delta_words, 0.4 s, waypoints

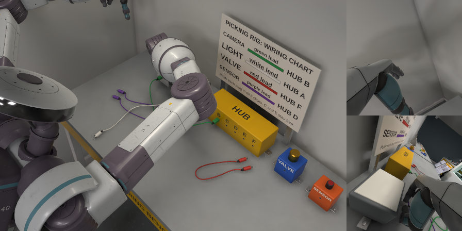R 27 1171 1154, 1 100 0, 60 0 -80, 0, tips 24 43 133, 28 70 135, 9 55 79. L -244 932 1465, 1 100 1, 66 0 -75, 119, tips 22 14 152, 30 -130 154, 6 -130 154. Base. Camera 1209, 0 74 67, 100 0 0

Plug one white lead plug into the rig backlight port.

R right 5 away 5 cw 3t504517492i504482489m500500500 L right 0i500500500m500500500
